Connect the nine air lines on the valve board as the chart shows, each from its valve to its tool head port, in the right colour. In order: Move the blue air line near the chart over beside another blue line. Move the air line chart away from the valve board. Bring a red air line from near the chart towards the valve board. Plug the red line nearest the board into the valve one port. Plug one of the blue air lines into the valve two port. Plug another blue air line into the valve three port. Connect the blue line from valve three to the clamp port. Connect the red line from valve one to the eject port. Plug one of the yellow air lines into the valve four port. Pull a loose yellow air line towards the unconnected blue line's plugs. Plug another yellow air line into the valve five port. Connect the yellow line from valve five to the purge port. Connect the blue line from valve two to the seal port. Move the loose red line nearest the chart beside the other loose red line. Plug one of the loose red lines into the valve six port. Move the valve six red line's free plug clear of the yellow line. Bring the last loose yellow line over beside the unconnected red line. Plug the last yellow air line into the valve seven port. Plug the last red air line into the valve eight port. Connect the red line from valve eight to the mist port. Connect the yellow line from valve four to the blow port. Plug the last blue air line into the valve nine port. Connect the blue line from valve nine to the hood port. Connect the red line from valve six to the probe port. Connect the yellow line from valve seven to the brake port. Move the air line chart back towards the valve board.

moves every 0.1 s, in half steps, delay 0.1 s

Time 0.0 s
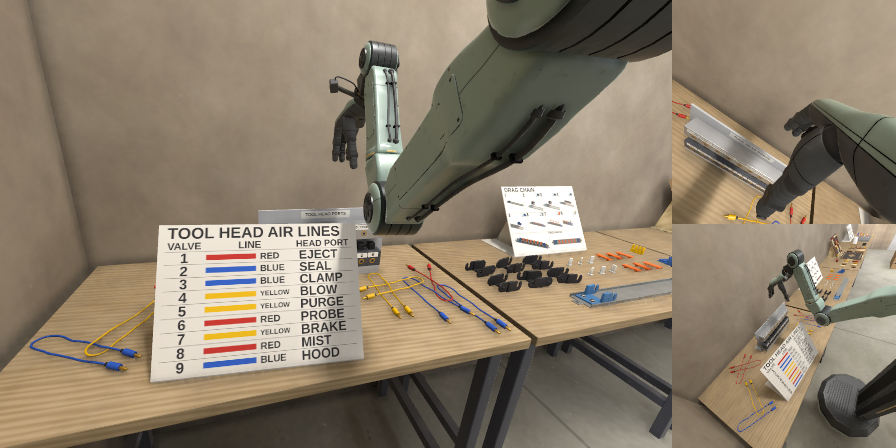C519 R507525463500600500471500596115t519487648i527625649m505626650r484626645e528537386

hold
Rm500498500
Ri497500500m500477498r500488501
Ri495500500m501448482r500451492
Ri493500499m502435455r502430465
Rm502452449r503439437
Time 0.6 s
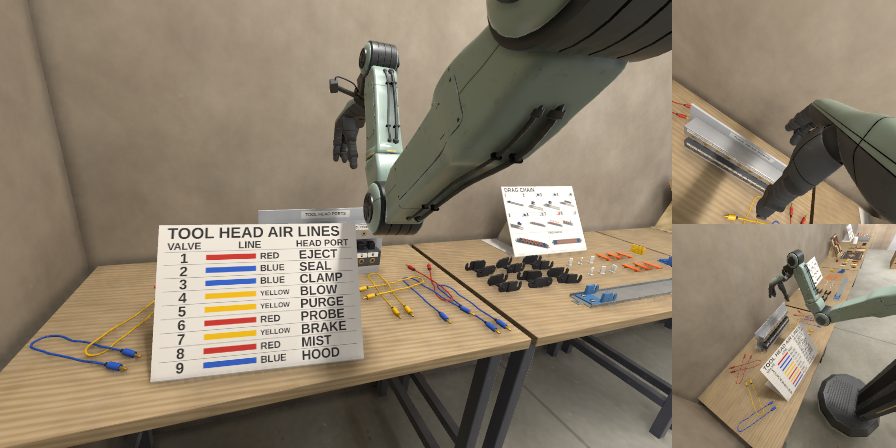C519 R507525463500600500471500596099t519487648i524624649m506587641r483593643e528537386

Rm502479463r504471444
Rm501495485
Rm501498492r500500491
Rm500500494
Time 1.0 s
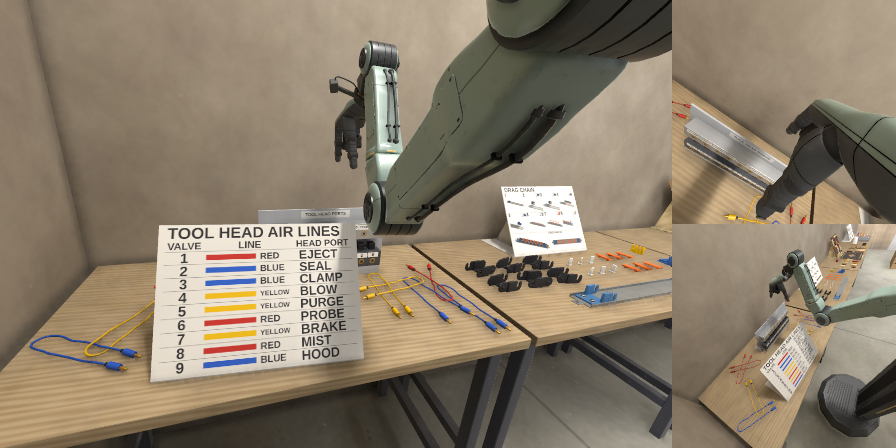C519 R507525463500600500471500596081t520487647i520621650m508553595r487548581e528537386

R500496500m500500496
R500486500e500486500
R500474500e501472498
R500462500e500462500
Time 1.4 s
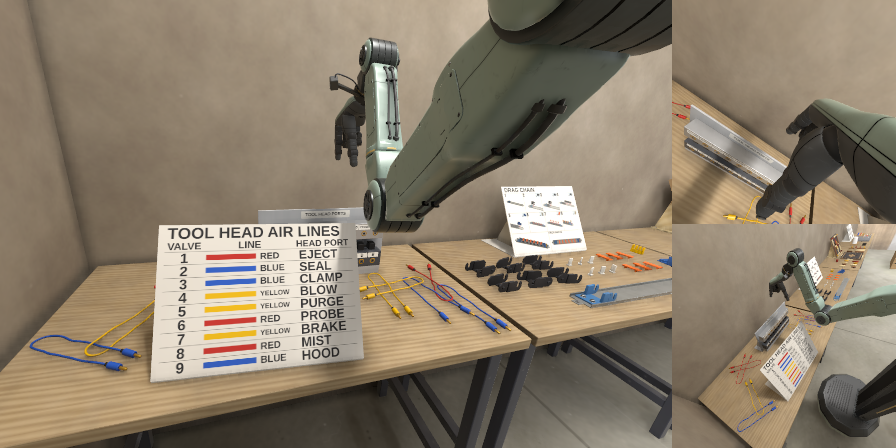C519 R506522463500600500471500596081t520487647i520621650m508553590r487548580e528536386

R501452498e500456504
R500448500e499454506
R500458500e499458502
R500460500e500460500
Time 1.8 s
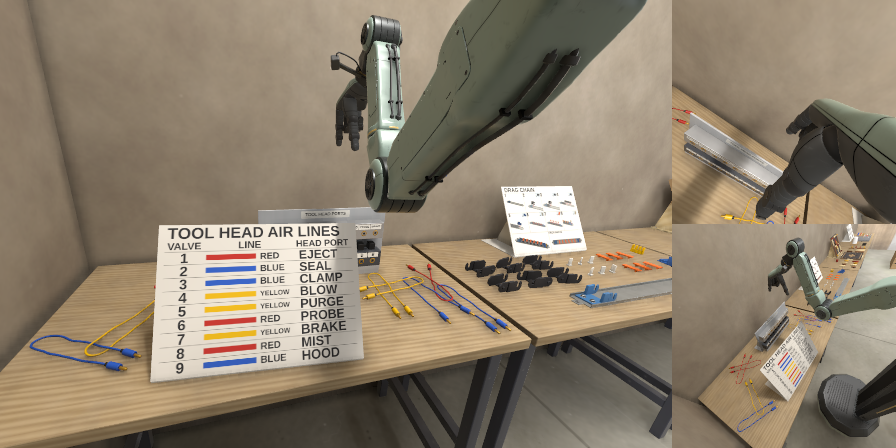C519 R507512463500600500471500596081t520487647i520621650m508552590r487548580e528526387

R500460500e500460500
R500458500e500460500
R500460500e500460500
R500462500e501462498
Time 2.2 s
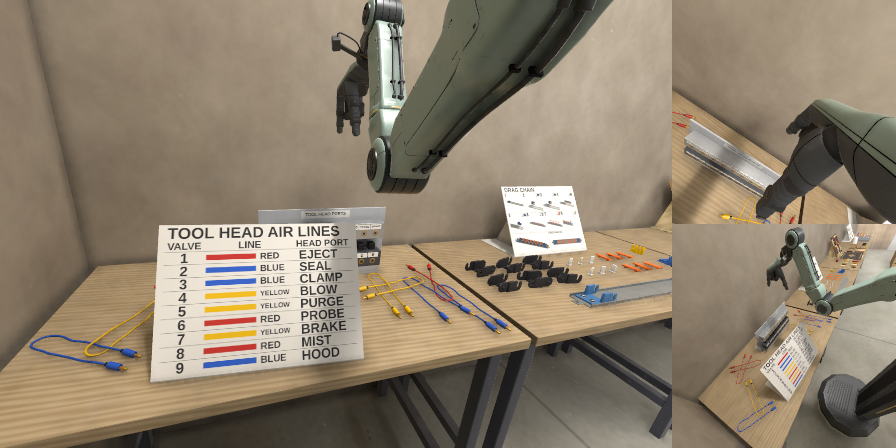C519 R507503463500600500471500596081t520487647i520621650m508552590r487548580e528517387

R500462500e501462498
R500462500e500462500
R500462500e500462500
R500462500e501462498
